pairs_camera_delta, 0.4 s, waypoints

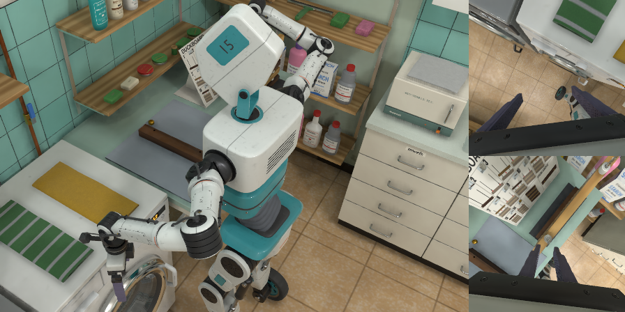R 73 -409 2034, -4 64 77, 100 4 2, 34. L -338 370 1459, -4 71 70, -9 -70 71, 128. Base. Camera 2254, 5 -71 -71

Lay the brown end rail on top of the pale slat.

R: position x=-78 y=+46 z=-37 rotation rx=-1.3 ry=-7.4 rz=-7.8 | L: position x=+0 y=+0 z=+0 | base forward=+0 left=+0 turn_left=+0.0
